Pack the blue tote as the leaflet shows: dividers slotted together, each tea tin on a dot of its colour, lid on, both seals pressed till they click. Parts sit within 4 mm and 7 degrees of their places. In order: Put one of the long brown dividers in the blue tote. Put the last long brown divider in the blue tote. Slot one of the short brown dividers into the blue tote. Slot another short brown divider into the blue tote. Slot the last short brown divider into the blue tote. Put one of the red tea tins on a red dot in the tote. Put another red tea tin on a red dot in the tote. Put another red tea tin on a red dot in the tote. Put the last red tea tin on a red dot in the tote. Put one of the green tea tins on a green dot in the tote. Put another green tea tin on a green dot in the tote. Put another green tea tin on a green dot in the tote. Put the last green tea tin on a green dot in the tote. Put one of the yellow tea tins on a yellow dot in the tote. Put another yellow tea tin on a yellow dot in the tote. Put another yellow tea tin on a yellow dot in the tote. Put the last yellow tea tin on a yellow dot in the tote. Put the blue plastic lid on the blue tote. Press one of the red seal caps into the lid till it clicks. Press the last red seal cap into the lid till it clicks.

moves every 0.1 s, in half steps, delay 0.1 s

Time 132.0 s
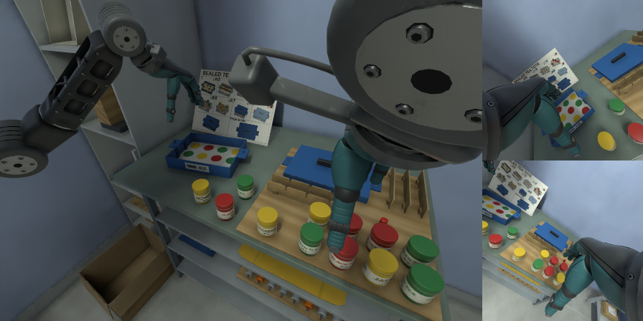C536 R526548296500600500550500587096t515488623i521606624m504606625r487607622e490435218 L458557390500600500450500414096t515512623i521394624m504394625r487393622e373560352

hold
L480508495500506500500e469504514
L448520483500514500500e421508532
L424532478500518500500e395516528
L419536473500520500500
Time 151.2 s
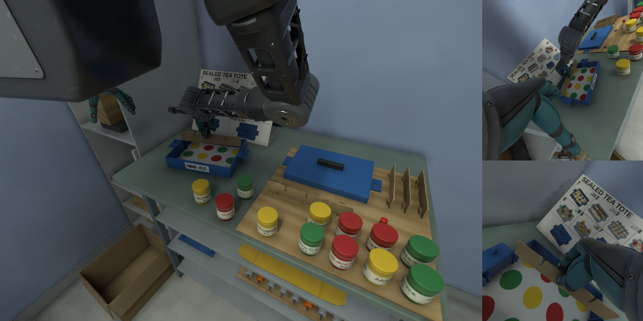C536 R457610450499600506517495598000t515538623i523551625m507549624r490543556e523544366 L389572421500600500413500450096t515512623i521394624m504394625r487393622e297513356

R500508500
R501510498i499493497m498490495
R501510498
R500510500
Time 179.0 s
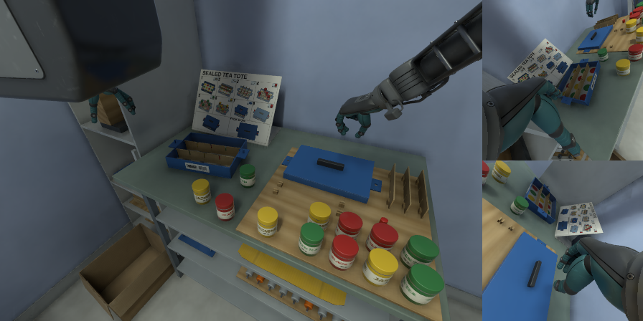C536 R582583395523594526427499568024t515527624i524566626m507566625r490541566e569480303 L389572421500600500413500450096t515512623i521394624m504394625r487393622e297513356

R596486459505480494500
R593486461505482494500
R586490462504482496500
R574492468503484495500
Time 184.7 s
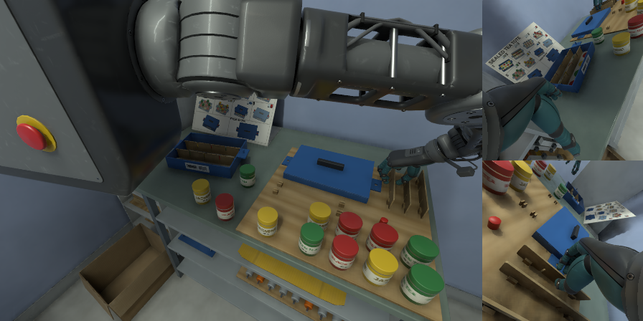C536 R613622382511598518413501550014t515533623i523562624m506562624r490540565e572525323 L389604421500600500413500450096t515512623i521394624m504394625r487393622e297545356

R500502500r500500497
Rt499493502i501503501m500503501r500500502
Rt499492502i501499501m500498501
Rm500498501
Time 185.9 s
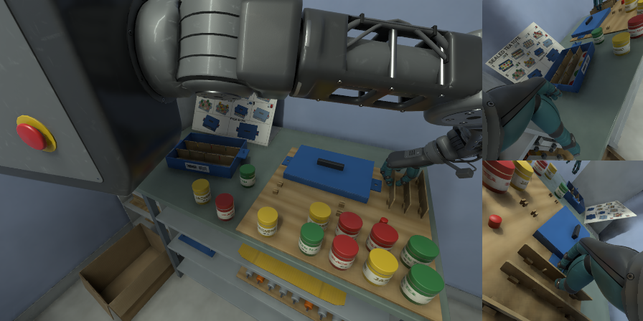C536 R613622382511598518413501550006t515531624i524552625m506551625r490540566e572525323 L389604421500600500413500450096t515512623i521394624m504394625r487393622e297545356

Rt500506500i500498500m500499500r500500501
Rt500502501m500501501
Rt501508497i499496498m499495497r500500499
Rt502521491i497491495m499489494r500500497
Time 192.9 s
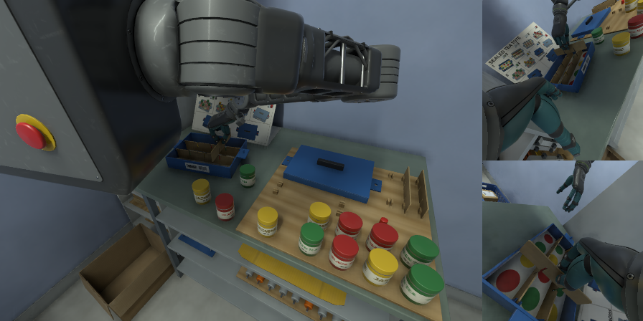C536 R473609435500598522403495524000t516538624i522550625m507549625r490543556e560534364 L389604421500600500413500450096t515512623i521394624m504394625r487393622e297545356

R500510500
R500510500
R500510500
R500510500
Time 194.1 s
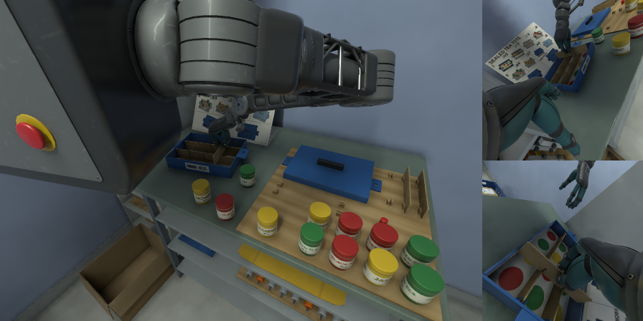C536 R473614435501597523403495524000t515538623i523550625m506549625r490543556e559536364 L389604421500600500413500450096t515512623i521394624m504394625r487393622e297545356

R499500502
hold
hold
hold
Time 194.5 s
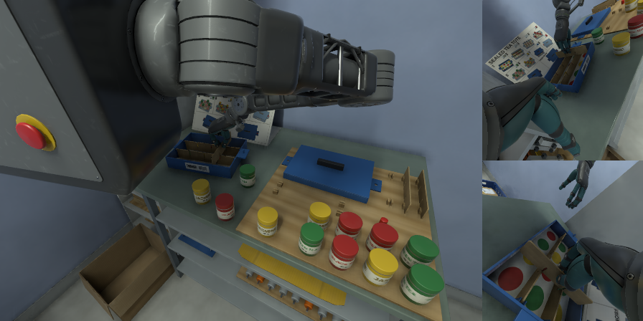C536 R473614435501597523403495524000t515538623i523551625m506549625r490543556e559536364 L389604421500600500413500450096t515512623i521394624m504394625r487393622e297545356

R500504500499500502500
R502508501
R503512499499500502500e498498504
R501512498499500502500
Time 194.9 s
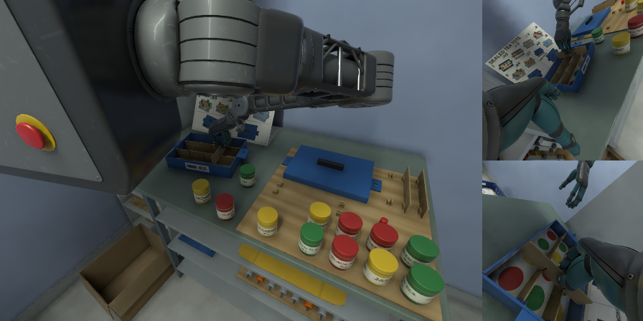C536 R473615435500598522403494524000t515538623i523551625m506549625r490543556e559536364 L389604421500600500413500450096t515512623i521394624m504394625r487393622e297545356

R500510500
R500510500
R500510500
R500510500
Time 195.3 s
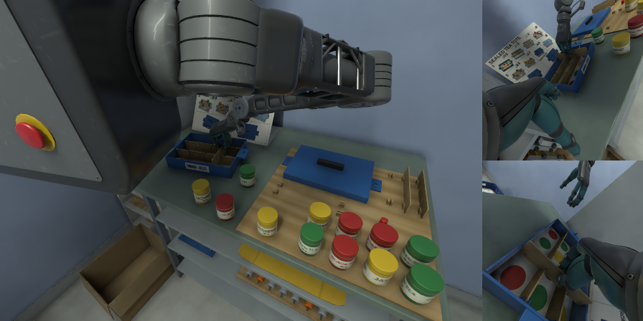C536 R473617435499598522403494524000t515538623i523551625m506549625r490543556e558537365 L389604421500600500413500450096t515512623i521394624m504394625r487393622e297545356

R500512500
R500514500
R500514500
R500512500
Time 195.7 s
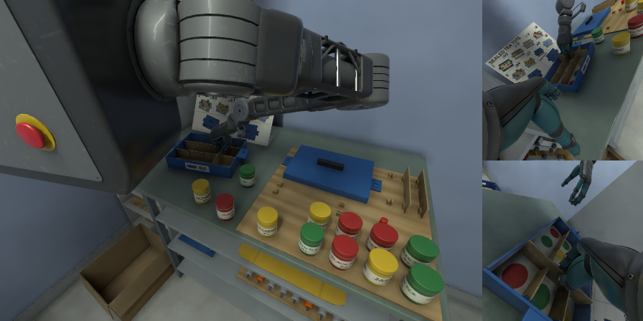C536 R473620435499598522403494524000t515538623i523551625m506549625r490543556e558538365 L389604421500600500413500450096t515512623i521394624m504394625r487393622e297545356

R500512500
R500510500
R500508500
hold
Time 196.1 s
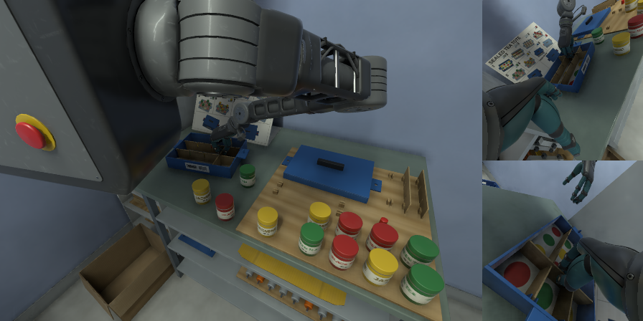C536 R473622435499598522403494524000t515538623i523551625m506549625r490543556e557539365 L389604421500600500413500450096t515512623i521394624m504394625r487393622e297545356

R500502500
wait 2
Rt500520492i498491496m499489494
Rt500507498i500497499m500496498
Rt500499500i500501500m500501500
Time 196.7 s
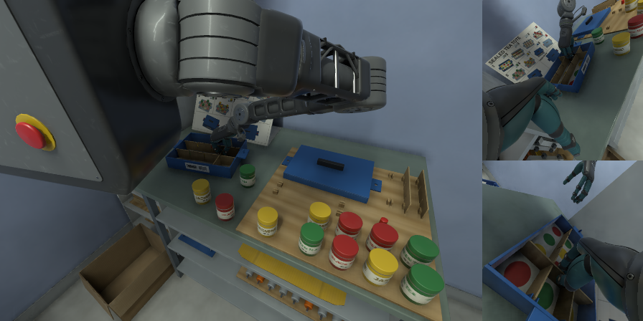C536 R473623435499598522403494524000t515538624i523551625m505549625r490543556e557539365 L389604421500600500413500450096t515512623i521394624m504394625r487393622e297545356

Rt500497500i500503500m501503500
Rt500496500i500505500m500505500
Rt500488500i500516501m500516500r500498504
Rt500490500i501513500r500497506
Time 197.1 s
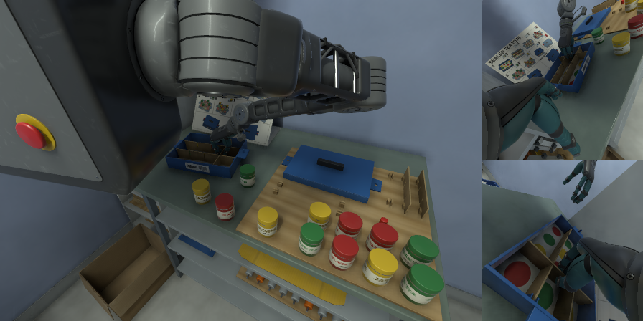C536 R473623435499598522403494524006t515533624i523555625m506554625r490543556e557539365 L389604421500600500413500450096t515512623i521394624m504394625r487393622e297545356

Rt500495500m500510500r500497507
Rr500499506
Rt500502500
hold
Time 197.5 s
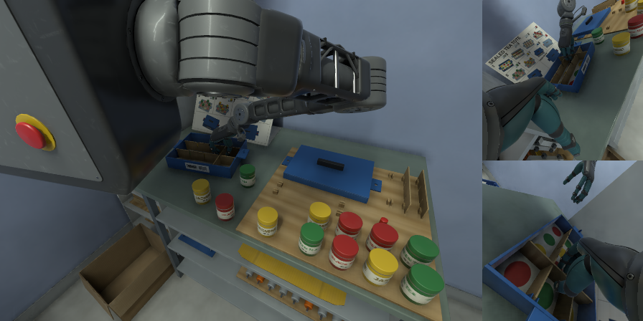C536 R473623435499598522403494524025t515526624i524566625m506566625r490540564e557539365 L389604421500600500413500450096t515512623i521394624m504394625r487393622e297545356

Rr500500501
hold
Ri500500501
hold
R500498500
R500488500
R500472500
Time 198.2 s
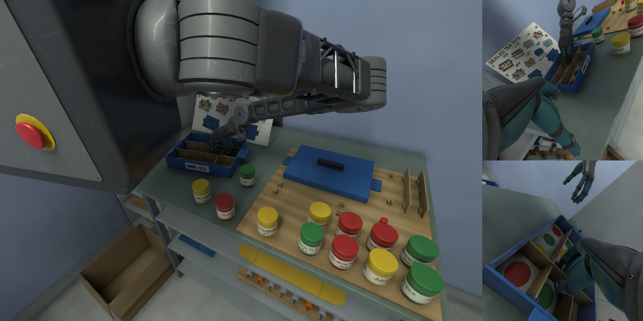C536 R473622435499598522403494524024t515527624i524566626m506566625r490540566e557539365 L389604421500600500413500450096t515512623i521394624m504394625r487393622e297545356

R500454500
R505442498
R524446492500502500500
R547456481
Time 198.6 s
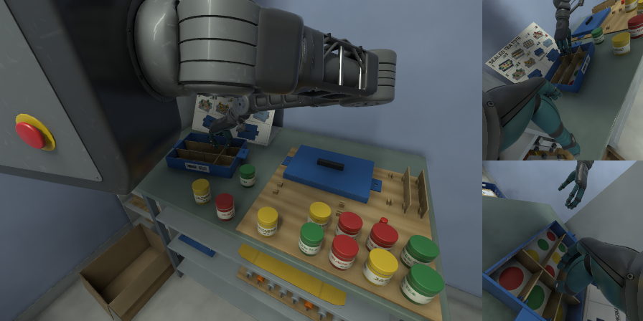C536 R475611434500598522403494525024t515527624i524566626m506566625r490540566e561534362 L389604422500600500413500450096t515512623i521394624m504394625r487393622e297545356

R570476472498504499500
R581490467498504499500e533474434
R586498467500504500500
R585500468501506498500
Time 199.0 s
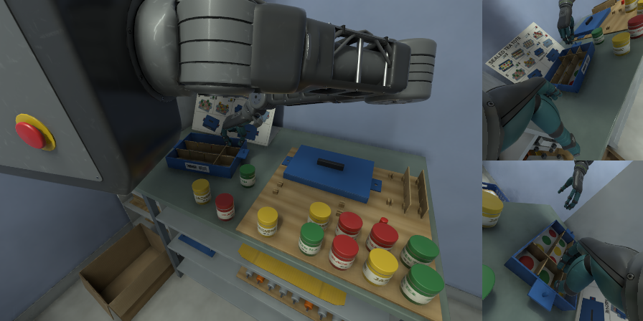C536 R492607428501598522404494527024t515527624i524566626m506566625r490540566e568529348 L389604421500600500413500450096t515512623i521394624m504394625r487393622e297545356

R586502467
R586500467498504499500
R588502466498506499500
R588500468501506498500
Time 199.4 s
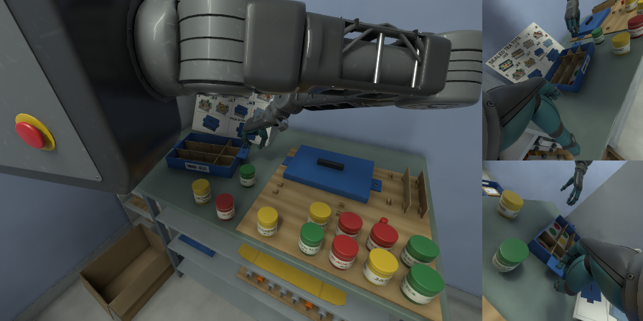C536 R510607421502598522405495531024t515527624i524566626m506566625r490540566e571525333 L389604421500600500413500450096t515512623i521394624m504394625r487393622e297545356

R587502465501504498500
R588500466499504497500
R588502466499504497500
R588502466500504500500
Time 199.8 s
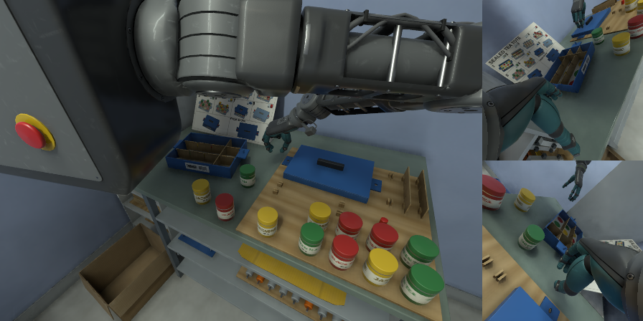C536 R527607414504597522406497534024t515527624i524566626m506566625r490540566e572522323 L389604421500600500413500450096t515512623i521394624m504394625r487393622e297545356

R588502466500506500500
R588500468499506497500
R588500468499504497500
R588500466501504498500
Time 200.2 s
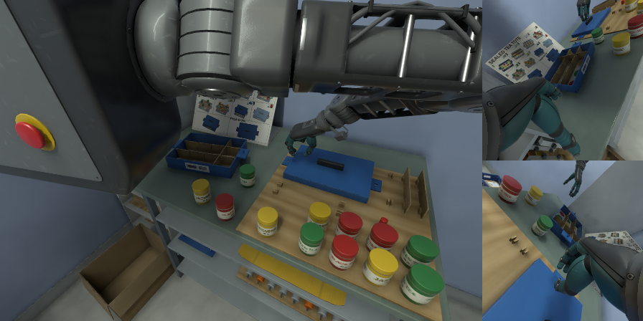C536 R548608406506597522407497537024t515527624i524566626m506566625r490540566e571517312 L389604421500600500413500450096t515512623i521394624m504394625r487393622e297545356

R589500464501506498500
R587500465
R586498467498504499500
R586500467498506499500e496500485
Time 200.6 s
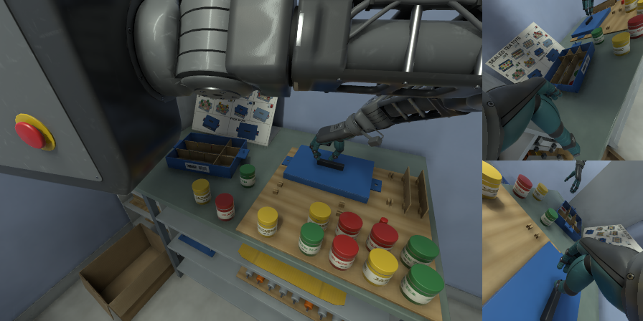C536 R567607399507597522409498541024t515527624i524566626m506566625r490540566e571514308 L389604421500600500413500450096t515512623i521394624m504394625r487393622e297545356

R587500465499506497500
R587500465499504497500
R588500468501504498500
R588502468501506498500
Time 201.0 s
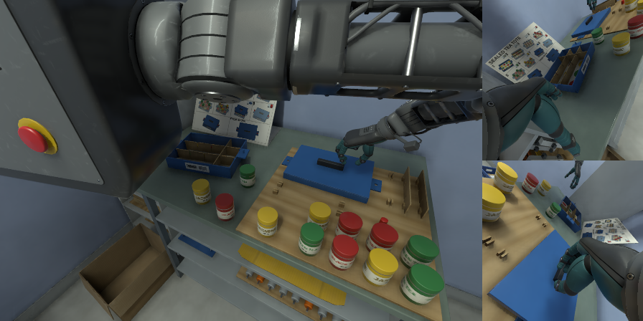C536 R584607392509597522410499543024t515527624i524566626m506566625r490540566e570514306 L389604421500600500413500450096t515512623i521394624m504394625r487393622e296546356

R586500467
R586500467498504499500
R588500468499506497500
R588498468499506497500
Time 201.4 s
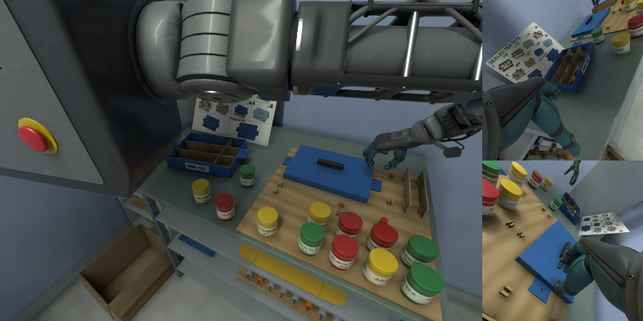C536 R605607384511597521412499547024t515527624i524566626m506566625r490540566e571516309 L389604421500600500413500450096t515512623i521394624m504394625r487393622e297546356

R583500468501504498500
R575504470501504498500t500499500i500499499e505518540
R553522479t500504500i500497499m500498500
R531540491499502497500t500499501i500499500m500501501
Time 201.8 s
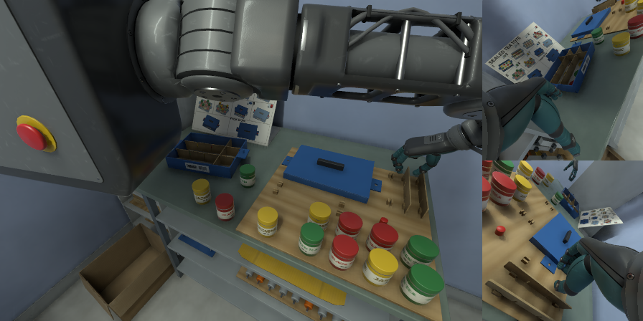C536 R621609378512597522413499550023t515528624i524565625m506566625r490540566e572521318 L389604421500600500413500450096t515512623i521394624m504394625r487393622e297544356

R511544496t500504500i500498500m500499500
R503532499t500499500i500501500
R501516498i500501500
R501506498t500499500
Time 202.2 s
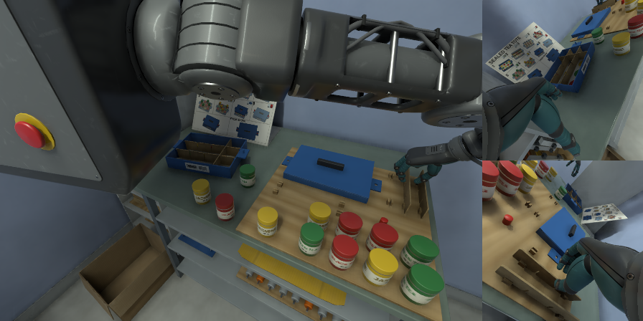C536 R622616377513597521413500550022t515529624i524565625m506565625r490540566e571526322 L389604421500600500413500450096t515512623i521394624m504394625r487393622e297545356

hold
hold
R499510502t500501500
R502520501
R499524502t500505499i500498500m500498500
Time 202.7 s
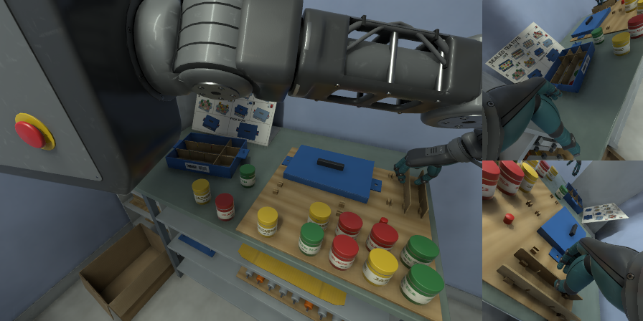C536 R622617377513597521413501550022t515529624i524565625m506565625r490540566e571527323 L389604421500600500413500450096t515512623i521394624m504394625r487393622e297545356

R500522500t500501500
R501516498t500505499i500498499m500498499
R500510500t500498500i500501500m500501500
Rt500504499i500498499m500498499
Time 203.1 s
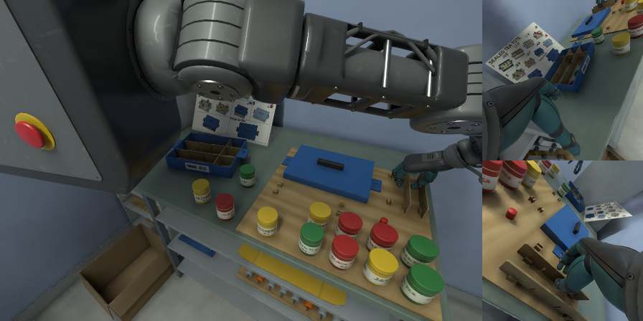C536 R622621377513597521413501550016t515532624i524563625m506563624r490540566e571530326 L389604421500600500413500450096t515512623i521394624m504394625r487393622e297545356

R500502500t501508498i499495499m500496499r500500497
Rt500502501i500497501m500497501r500500501
Rt500500501m500498501
Rt499499502i501498501m500497501
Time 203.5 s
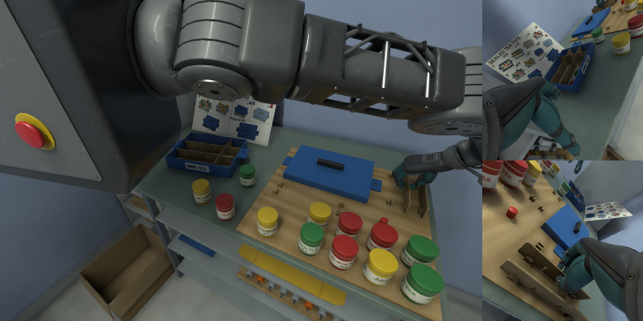C536 R622622377513597521413501550010t515536623i523560625m506560625r490540565e570530326 L389604421500600500413500450096t515512623i521394624m504394625r487393622e297545356

Rt500502501i500495500m500496500
Rt500504500i500494499m500495500
Rt500505500i500494500m500495500
Rt500505500i500495500m500495500
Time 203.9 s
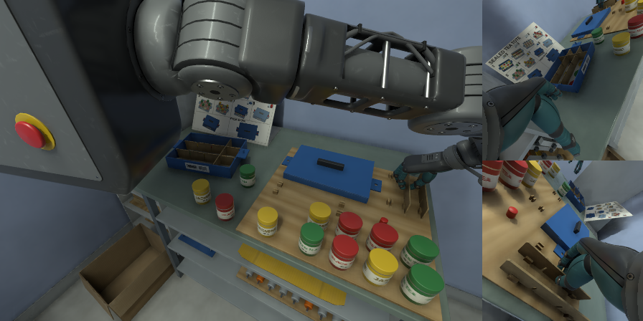C536 R622622377513597521413501550003t515537624i524556625m506556625r490540566e570530326 L389604421500600500413500450096t515512623i521394624m504394625r487393622e297545356

Rt500503500i500495500m500495500
Rt501511495i498496497m500496497r500501498
Rt503523489i497491495m499491494r500500497
Rt504531484i496488493m499488492r500500497
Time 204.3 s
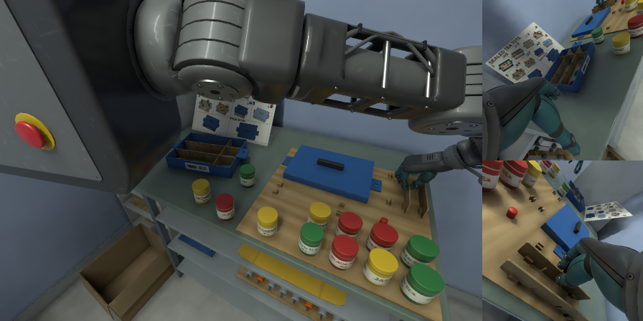C536 R622622377513597521413501550000t515539624i524553625m506553625r490540565e570530326 L389604421500600500413500450096t515512623i521394624m504394625r487393622e297545356

Rt504528486i497487494r500500497
Rm498487493r500500497
Rr500500497
Rr500500497
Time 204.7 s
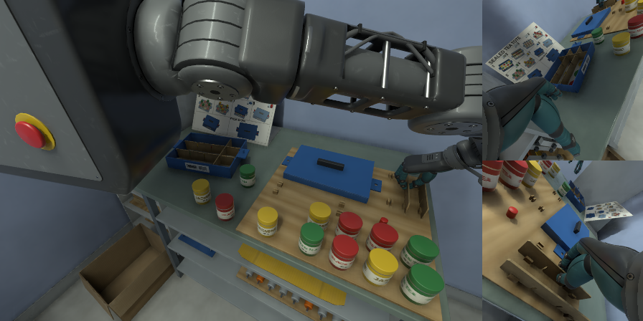C536 R622622377513597521413501550000t515541623i523553625m504553625r490540561e570530326 L389604421500600500413500450096t515512623i521394624m504394625r487393622e297545356

R500498500
R500486500r500501497e500498487
R500470500
R500454500
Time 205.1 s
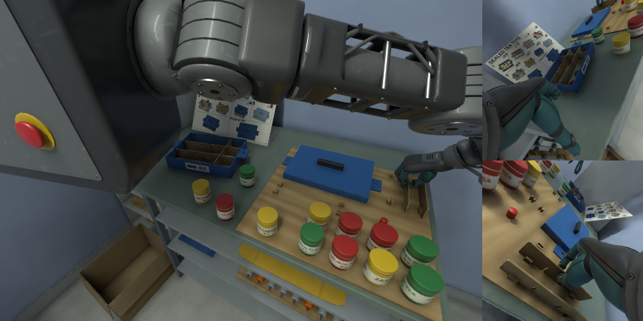C536 R622620377513597521413501550000t513541623i523553625m501553624r490541558e571529323 L389604421500600500413500450096t515512623i521394624m504394625r487393622e297544356

R501438503i498487494m504487493r500501499
R499428502
R491428504
R470446516t503528487r500501499
